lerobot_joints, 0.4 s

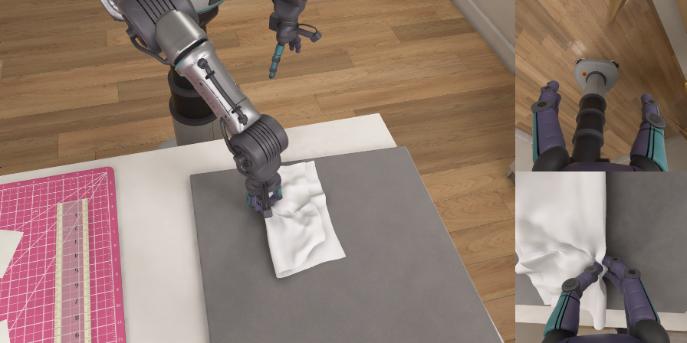R joints 123 29 3 65 -16 -53 123, 415 -336 877, 7 7 -99, -74 -67 -10, 0, tips 0 -3 98, 8 4 98, -8 4 98. L joints 113 6 71 102 110 70 -1, 275 -24 902, 0 0 -100, 0 -100 0, 83, tips 0 50 96, 8 -49 97, -8 -49 97. Torso joints 275. Camera 583 -679 1510, -28 51 -82, 85 52 3
{"right_j1.pos": 123.0, "right_j2.pos": 29.1, "right_j3.pos": 3.0, "right_j4.pos": 65.2, "right_j5.pos": -15.6, "right_j6.pos": -53.5, "right_j7.pos": 123.1, "right_grip.pos": 0, "right_thumb_x.pos": 0.0, "right_thumb_y.pos": -2.8, "right_thumb_z.pos": 97.5, "right_index_x.pos": 7.6, "right_index_y.pos": 4.1, "right_index_z.pos": 98.4, "right_middle_x.pos": -7.6, "right_middle_y.pos": 4.2, "right_middle_z.pos": 98.0, "left_j1.pos": 112.5, "left_j2.pos": 6.4, "left_j3.pos": 70.9, "left_j4.pos": 102.5, "left_j5.pos": 109.6, "left_j6.pos": 70.2, "left_j7.pos": -1.2, "left_grip.pos": 100, "left_thumb_x.pos": 0.0, "left_thumb_y.pos": 50.0, "left_thumb_z.pos": 96.0, "left_index_x.pos": 7.6, "left_index_y.pos": -49.3, "left_index_z.pos": 96.7, "left_middle_x.pos": -7.6, "left_middle_y.pos": -49.3, "left_middle_z.pos": 96.7, "t1.pos": 274.6}

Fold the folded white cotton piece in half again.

{"right_j1.pos": 128.9, "right_j2.pos": 32.0, "right_j3.pos": -0.9, "right_j4.pos": 73.5, "right_j5.pos": -17.4, "right_j6.pos": -50.0, "right_j7.pos": 122.1, "right_grip.pos": 0, "right_thumb_x.pos": 0.0, "right_thumb_y.pos": 14.9, "right_thumb_z.pos": 87.3, "right_index_x.pos": 7.6, "right_index_y.pos": -10.9, "right_index_z.pos": 90.6, "right_middle_x.pos": -7.6, "right_middle_y.pos": -9.8, "right_middle_z.pos": 90.6, "left_j1.pos": 112.5, "left_j2.pos": 6.4, "left_j3.pos": 70.9, "left_j4.pos": 102.5, "left_j5.pos": 109.6, "left_j6.pos": 70.2, "left_j7.pos": -1.2, "left_grip.pos": 100, "left_thumb_x.pos": 0.0, "left_thumb_y.pos": 50.0, "left_thumb_z.pos": 96.0, "left_index_x.pos": 7.6, "left_index_y.pos": -49.3, "left_index_z.pos": 96.7, "left_middle_x.pos": -7.6, "left_middle_y.pos": -49.3, "left_middle_z.pos": 96.7, "t1.pos": 274.7}
